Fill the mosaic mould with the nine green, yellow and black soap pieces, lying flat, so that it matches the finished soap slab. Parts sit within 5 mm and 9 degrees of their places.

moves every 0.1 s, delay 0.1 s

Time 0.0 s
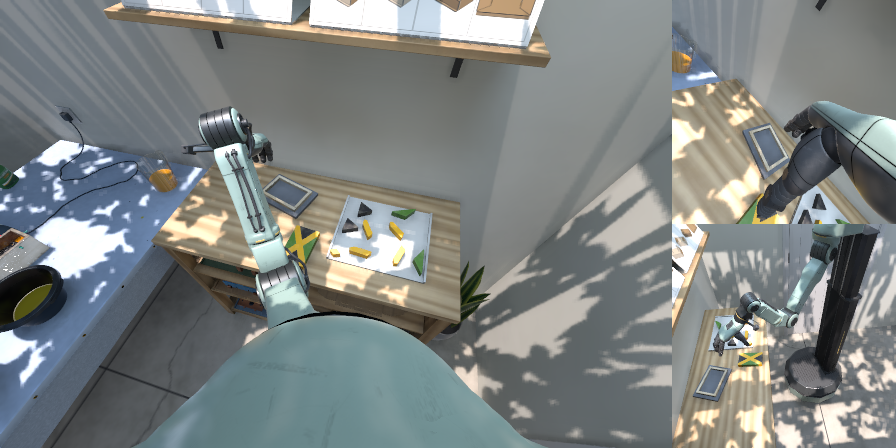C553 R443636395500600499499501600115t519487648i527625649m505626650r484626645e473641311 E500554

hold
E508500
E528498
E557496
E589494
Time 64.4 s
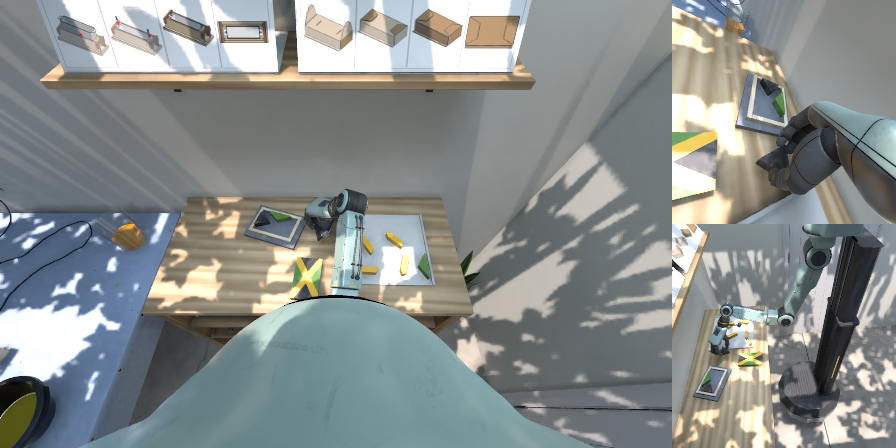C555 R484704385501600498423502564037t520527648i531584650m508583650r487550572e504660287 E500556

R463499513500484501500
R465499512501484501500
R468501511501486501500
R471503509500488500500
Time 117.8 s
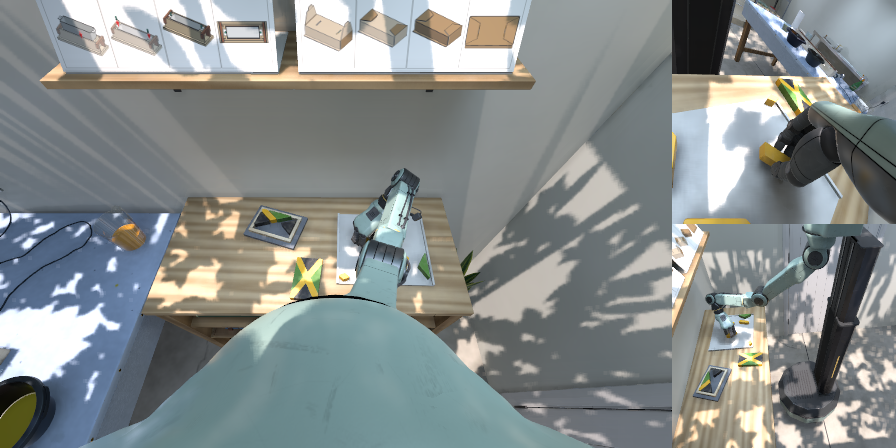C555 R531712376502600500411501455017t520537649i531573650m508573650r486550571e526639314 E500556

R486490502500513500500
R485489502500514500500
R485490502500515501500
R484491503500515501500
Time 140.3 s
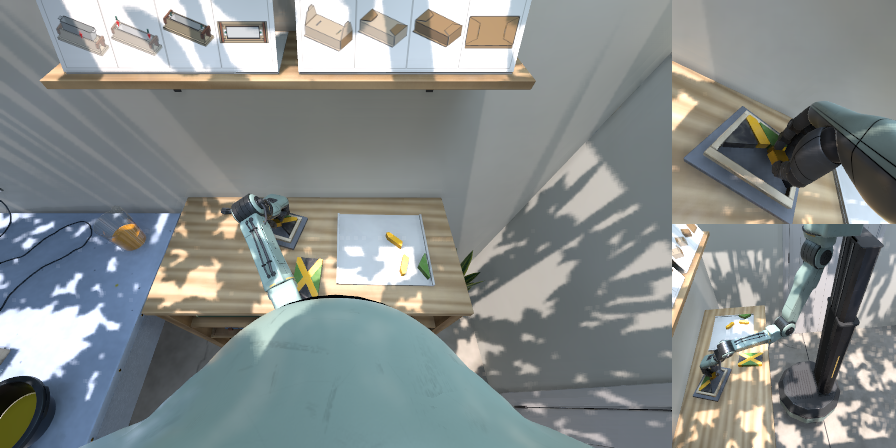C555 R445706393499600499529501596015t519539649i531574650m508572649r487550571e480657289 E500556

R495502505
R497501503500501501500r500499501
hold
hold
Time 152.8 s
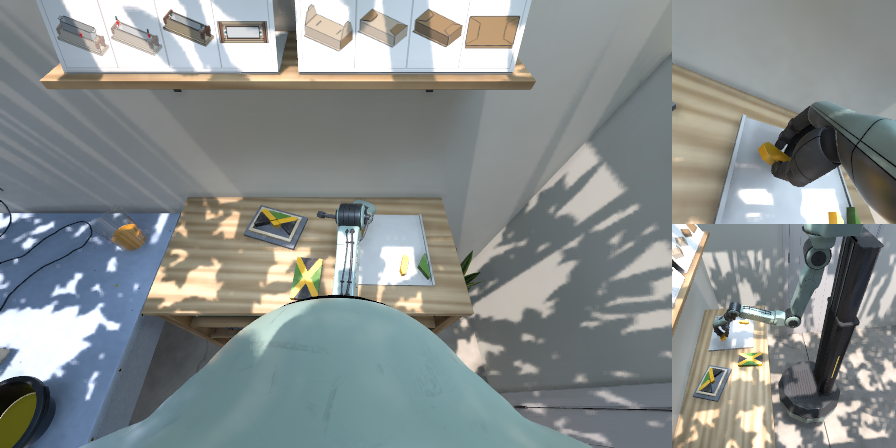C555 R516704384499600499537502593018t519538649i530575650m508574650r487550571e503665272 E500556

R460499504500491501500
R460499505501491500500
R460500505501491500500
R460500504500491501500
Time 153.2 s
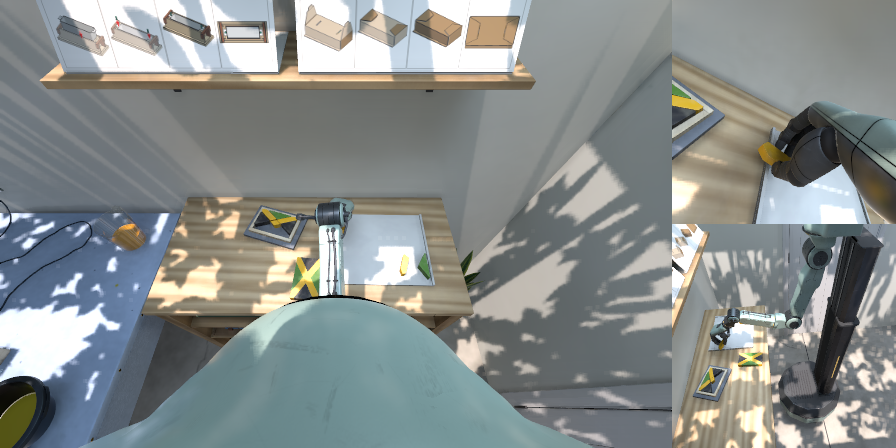C555 R498704387500600499524501597018t519538649i530575650m508574650r487550571e500665273 E500556

R460499504499491501500
R460499504500491501500
R460500504500491501500
R461501504500491501500
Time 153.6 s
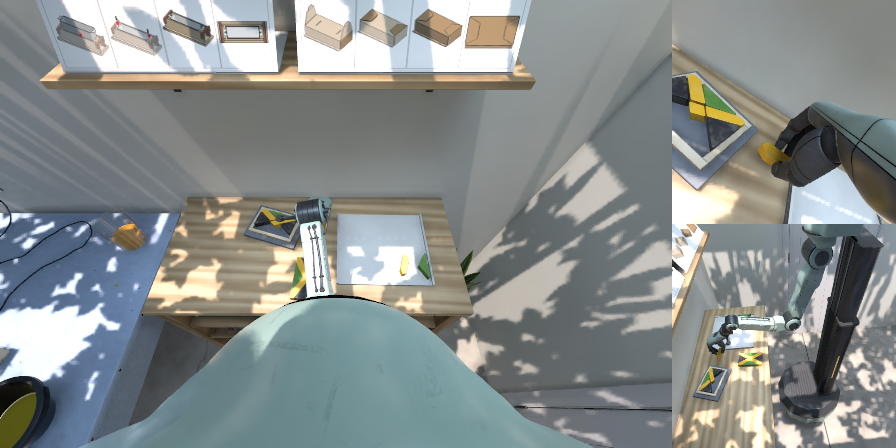C555 R480704388500600498510502599018t519538649i530575650m508574650r487550571e496664276 E500556

R461499504500491501500
R461499504500491500500
R460499505500491500500
R460500505500491501500
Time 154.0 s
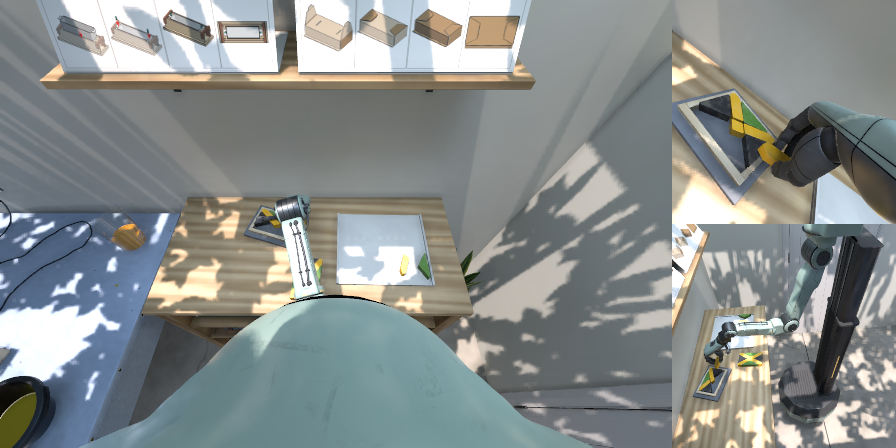C555 R463704390500600498497502600017t519538649i530575650m508574650r487550571e492662280 E500556

R460499505501491501500
R461500504501491501500
R465501503500492501500
R471502503500494501500
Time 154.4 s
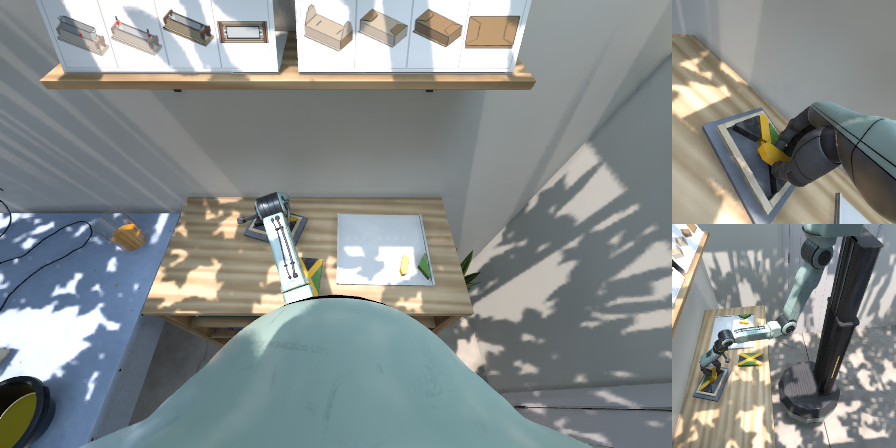C555 R446704392500600498483501599017t519538649i530575650m508574650r487550571e487660285 E500556

R476504502500495500500
R479505502500495500500
R482505502500496501500
R485504501500497501500
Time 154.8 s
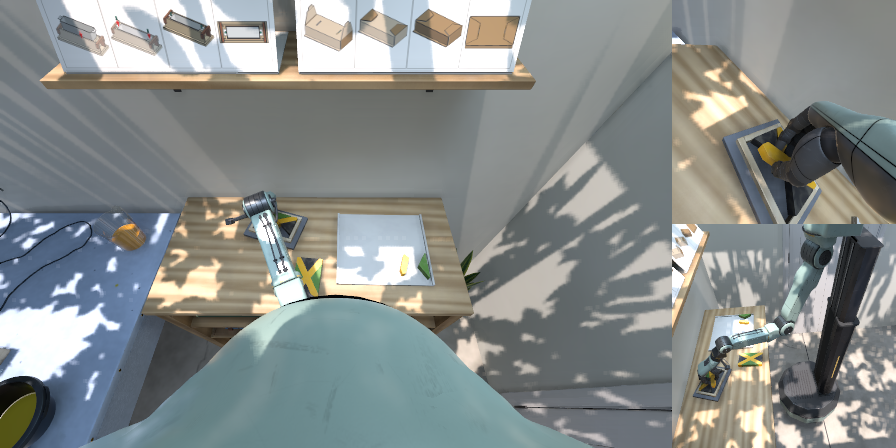C555 R436706393500600498476502597017t519538649i530575650m508574650r487550571e483658288 E500556

R488502501
R492502501501498500500
hold
hold
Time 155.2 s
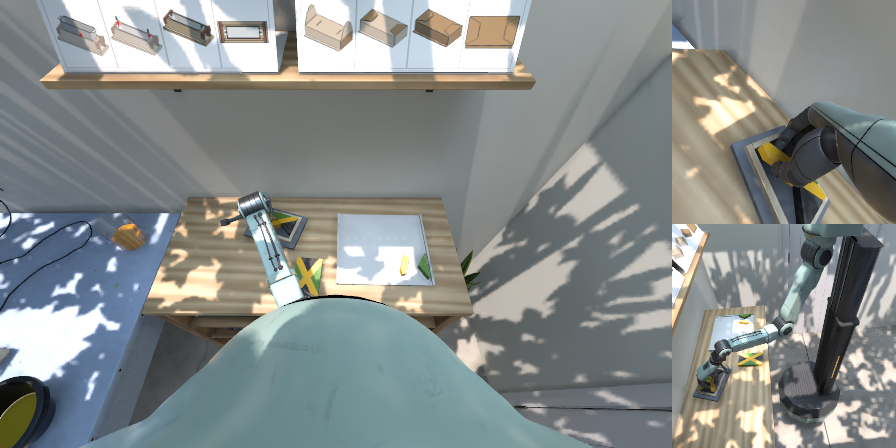C555 R432707394500600499473501596017t519538649i530575650m508574650r487550571e482657289 E500556

R500499500
hold
R500500500
R500501500
R500502500500501500500
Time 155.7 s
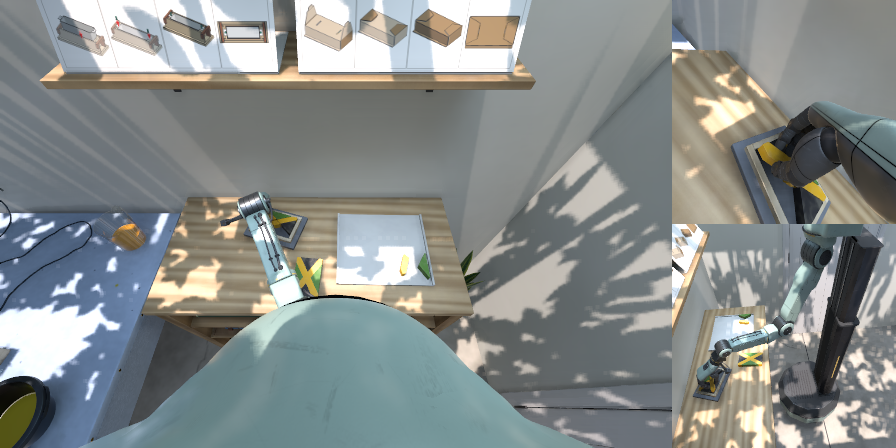C555 R432707394500600499474501596017t519538649i530575650m508574650r487550571e482657289 E500556

R499503499500502500500
R499504499
R499505500
R500505501
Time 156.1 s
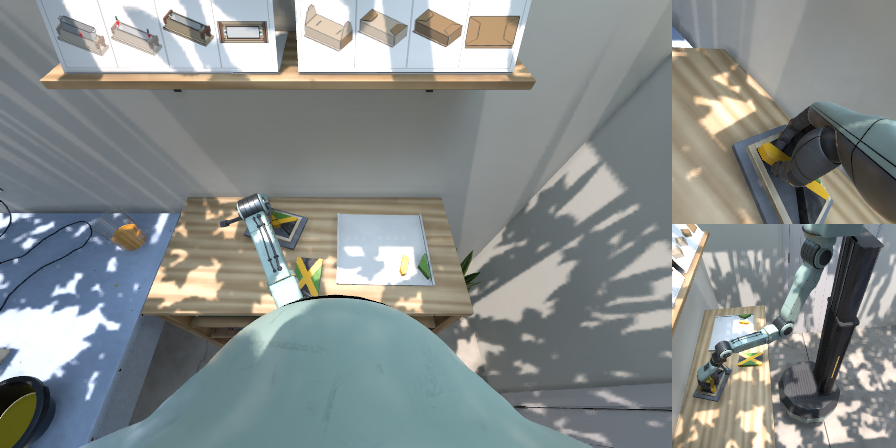C555 R432709394500600499475501597017t519538649i530575650m508574650r487550571e481657289 E500556

hold
R501501501
R501500502
R501500502
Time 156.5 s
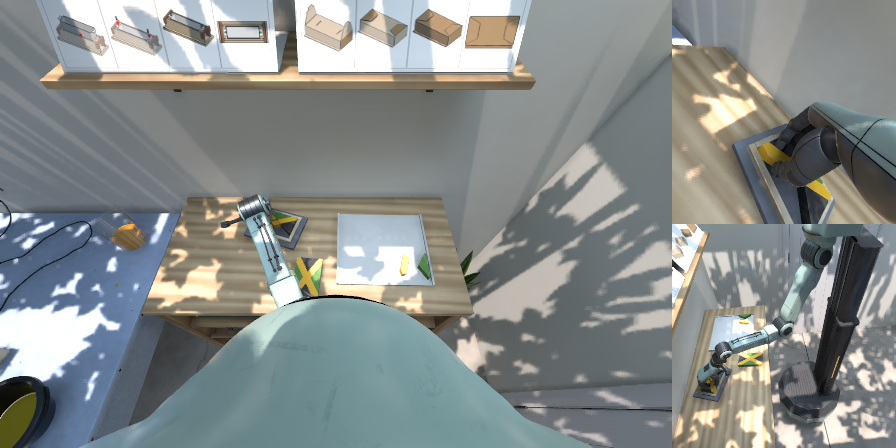C555 R432710394500600499475501597017t519538649i530575650m508574650r487550571e481657290 E500556

hold
R500500501
hold
hold
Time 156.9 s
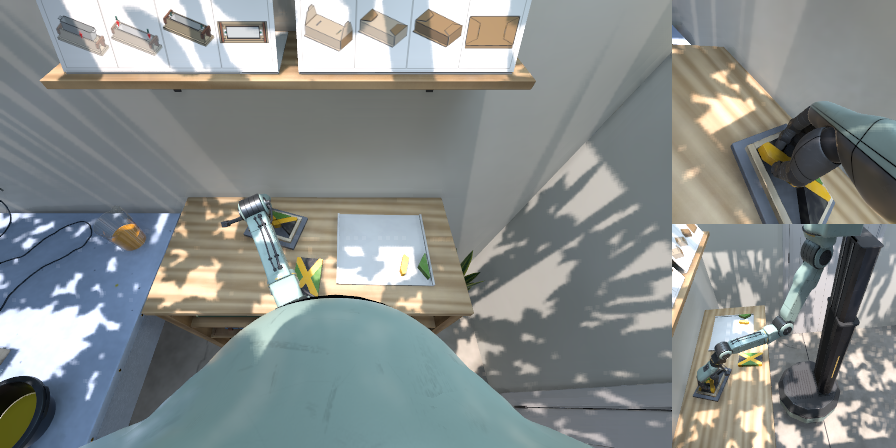C555 R432710395500600499475501597017t519538649i530575650m508574650r487550571e481657290 E500556

hold
hold
R501500501
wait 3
Rt499503499i500499499m500498499
Rt500499500i500499500m500499500
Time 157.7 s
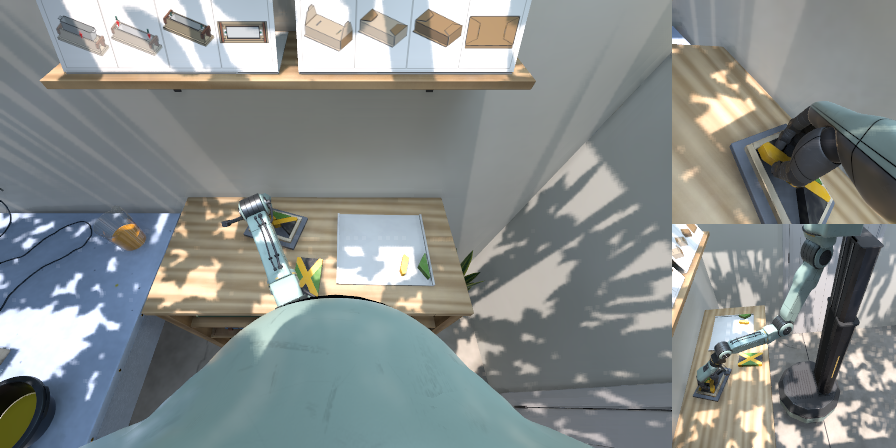C555 R432710395500600499475501597017t519538649i530575650m508574650r487550571e481657290 E500556

Ri500501500m500501500
hold
Rt500499500i500502500m500502500
Ri500502500
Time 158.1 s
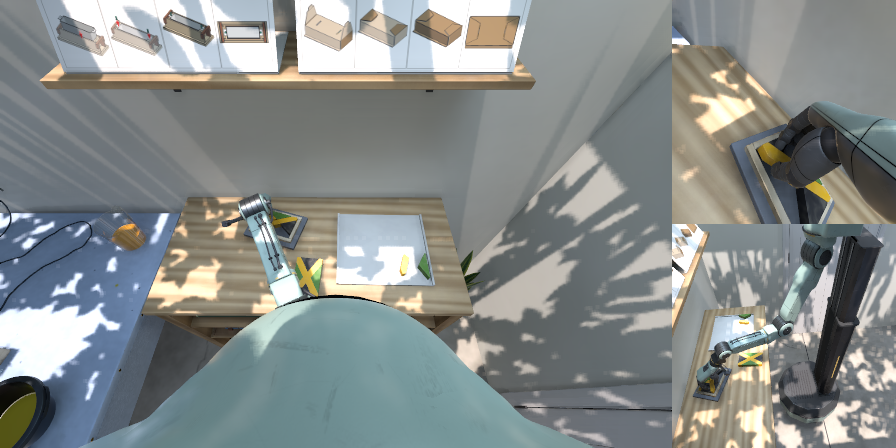C555 R432710395500600499475501597020t519536649i530576650m508575650r487550571e481657290 E500556

Rt500495500i500505500m500505500r500500501
Rt500493500i500506500m500506500r500499505
Rt500495499i500504500r500499506
Rr500499506
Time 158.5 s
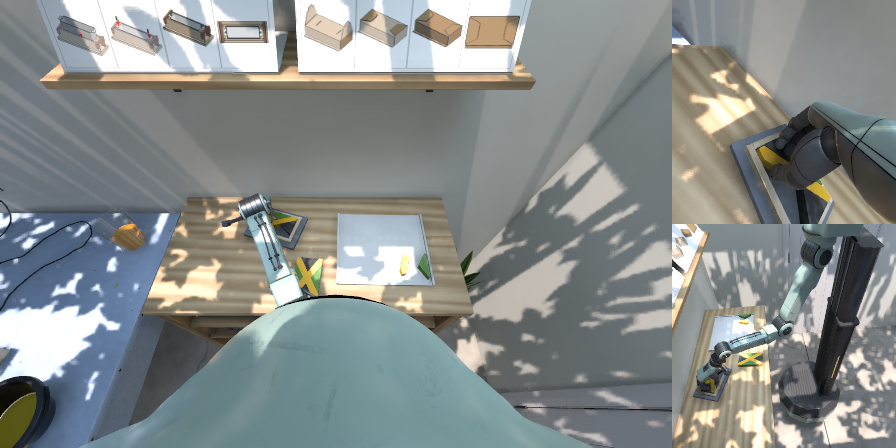C555 R432710395500600499475501597031t519531649i530582650m508581650r487549574e481657290 E500556

Rr500499504
hold
Rr500500502
hold
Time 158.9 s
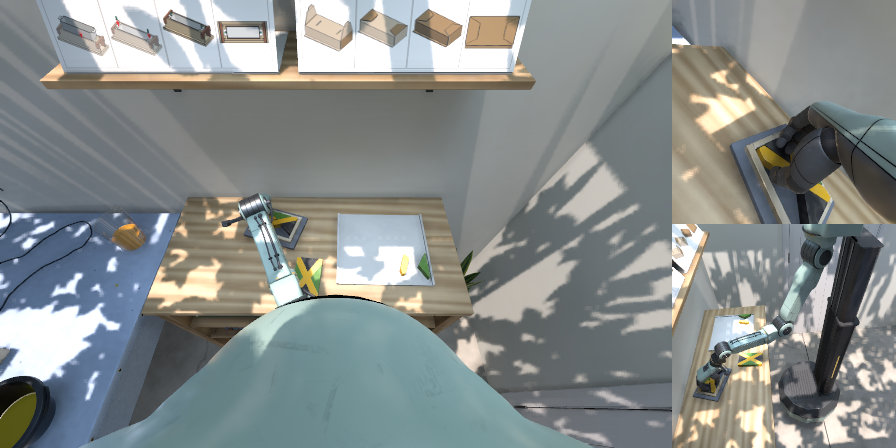C555 R432710395500600499475501597033t519530648i530582650m508582650r487549579e481657290 E500556

hold
R500497500t500496500i500504500m500504500
R500493500500501500500t500495500m500505500
R501489500m500504500
R506488499500502500500
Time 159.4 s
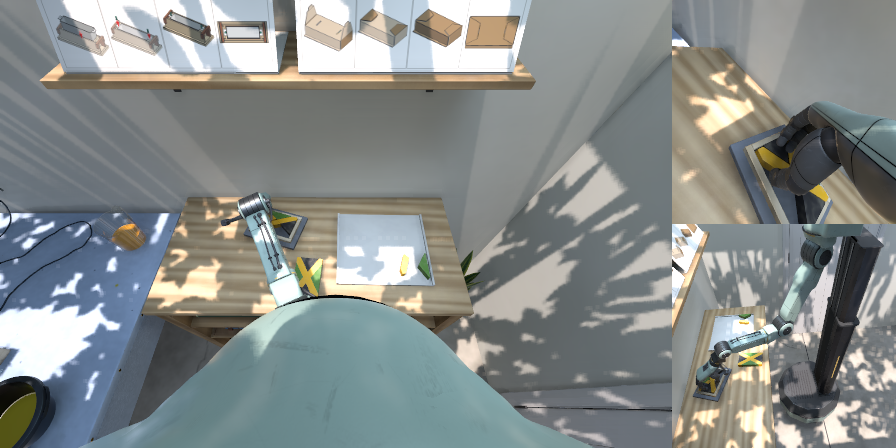C555 R432707395500600499476501597041t519526648i530586650m508586650r487549580e481657290 E500556

R521491496500506500500
R535494493500510500500
R541496490499511500500
R543496490499511500500
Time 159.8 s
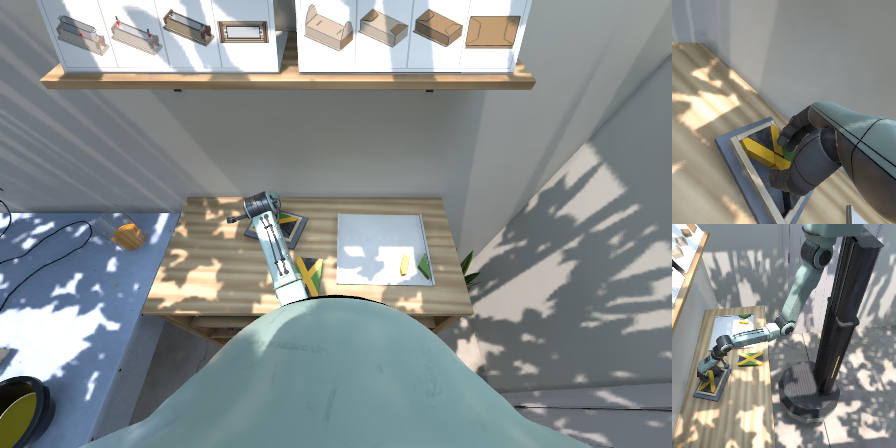C555 R445704392499600499489501599042t519526648i530586650m508587650r487549580e486660285 E500556

R542496491500511500500
R541496491500510500500
R538497491499509499500
R533497493499509499500
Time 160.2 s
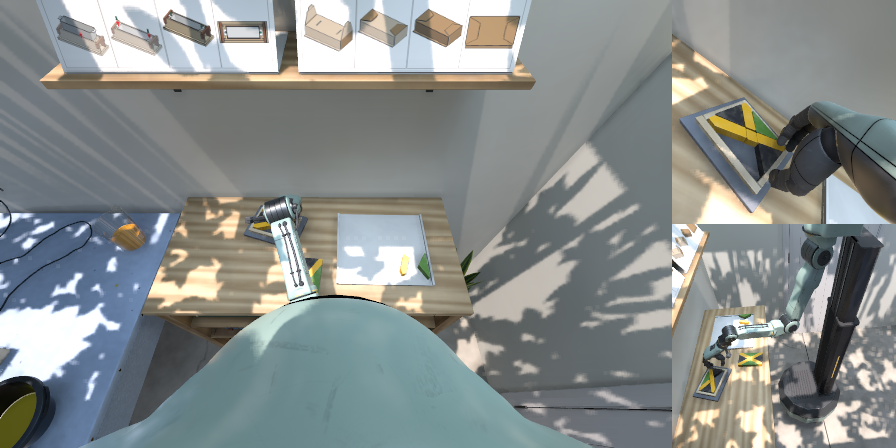C555 R463702388499600499504501600042t519526648i530586650m508587650r487549580e492663278 E500556

R524497495500507499500
R516499497500504499500
R508499499
hold
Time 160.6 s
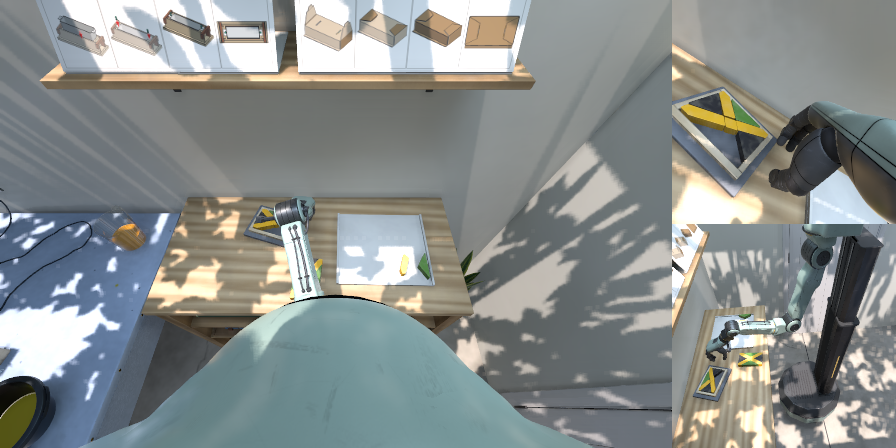C555 R471701387499600499511501599042t519526648i530586650m508587650r487549580e494664276 E500556

hold
hold
R507500497500504500500
R515500494500509500500
R524501492500513500500
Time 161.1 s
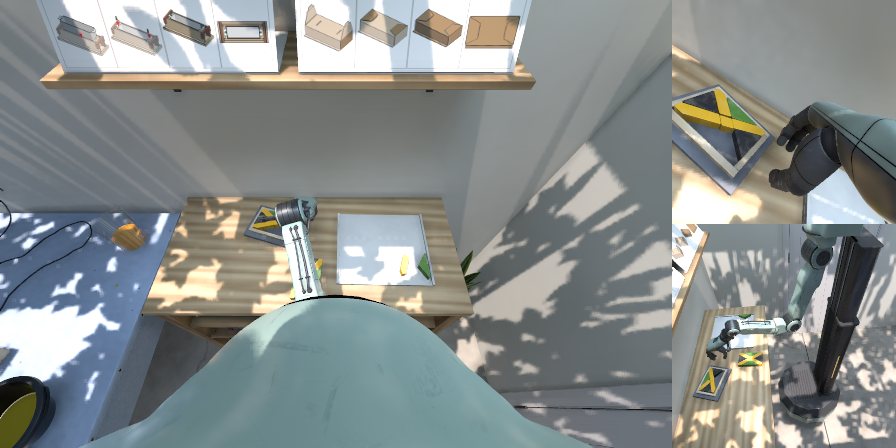C555 R474701385499600499517501598042t519526648i530586650m508587650r487549580e495664274 E500556

R530501490500516500500
R532501489500518500500
R532500490500518500500
R532501489499518500500
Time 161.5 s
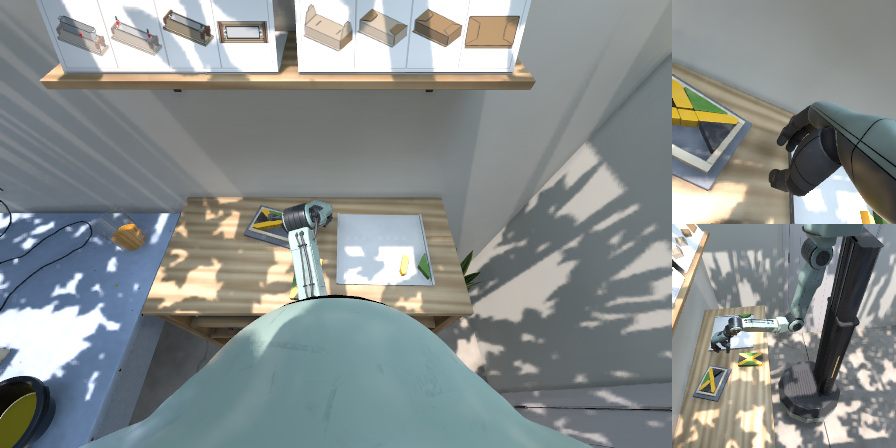C555 R487702381498600500542501591042t519526648i530586650m508587650r487549580e497665270 E500556

R532501489499518499500
R532501489500518499500
R532501488500518499500
R532501488499518499500
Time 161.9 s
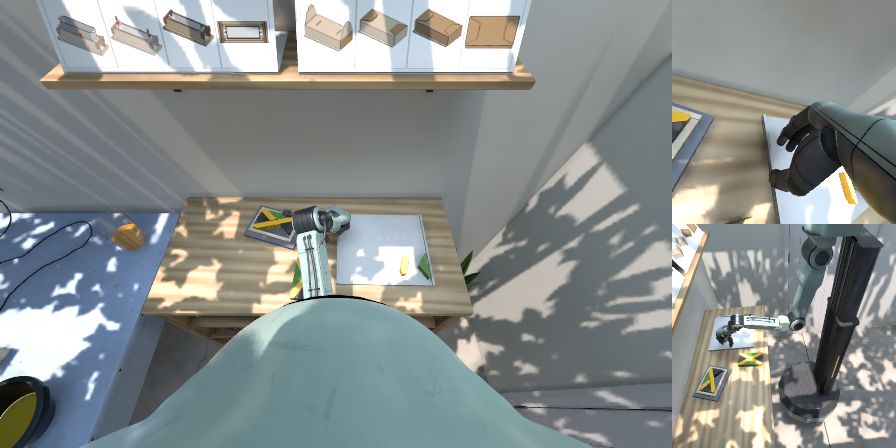C555 R502702376498600500566501575042t519526648i530586650m508587650r487549580e498666268 E500556

R531500489500518499500
R532500490500518499500
R532501489499518500500
R532500489499518500500
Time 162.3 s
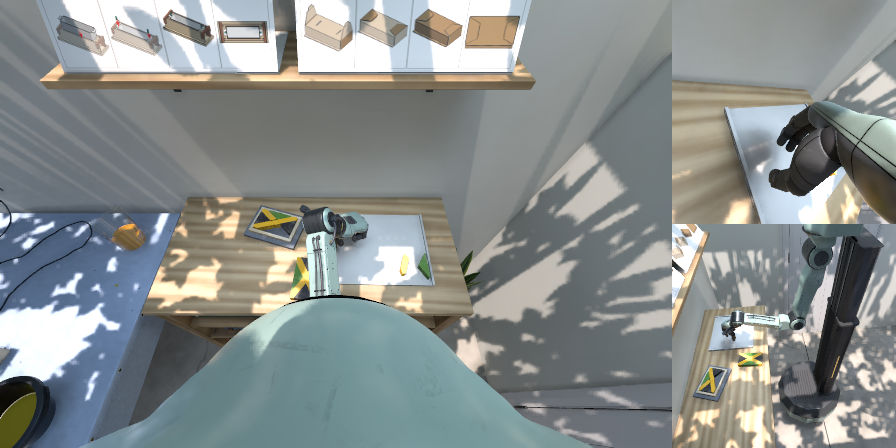C555 R516702371498600500584502555042t519526648i530586650m508587650r487549580e500666268 E500556

R532500489500518499500
R532501489500518499500
R532501489499518499500
R531501490499518499500
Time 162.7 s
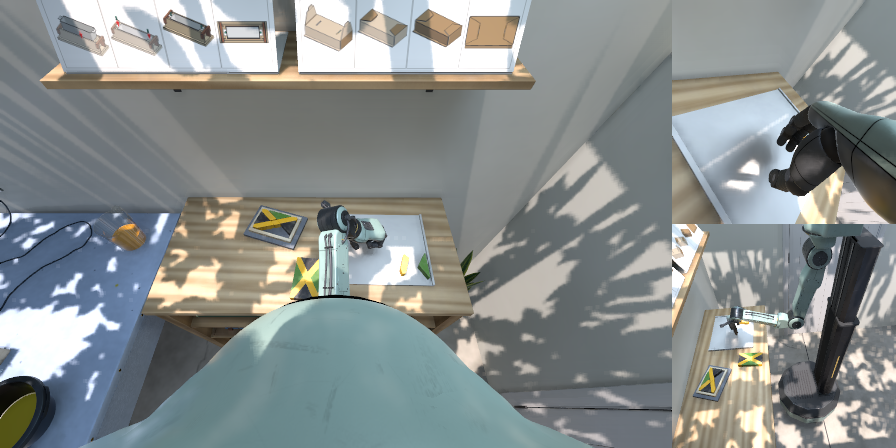C555 R530703366498600500596502529042t519526648i530586650m508587650r487549580e502666270 E500556

R531501490500518500500
R532501490500518500500
R532501489499517499500
R531502489499517499500
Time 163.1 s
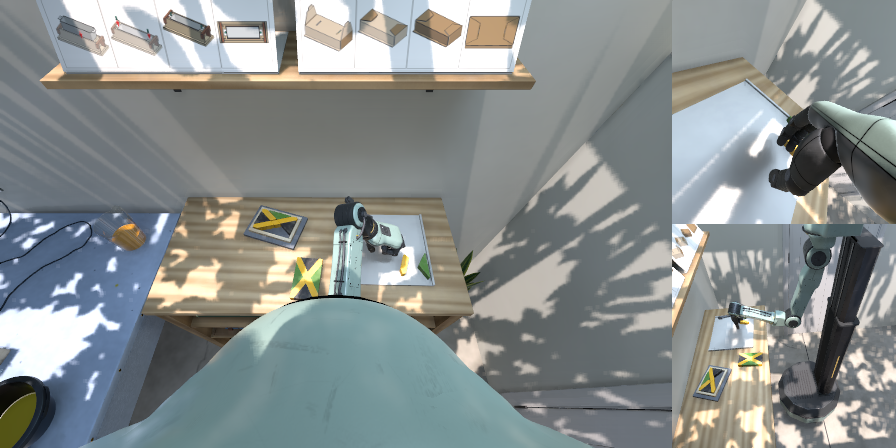C555 R544703362498600501600502502042t519526648i530586650m508587650r487549580e505665273 E500556

R529504490500516499500
R526506491500515499500
R524508492500513500500
R521508493500511500500
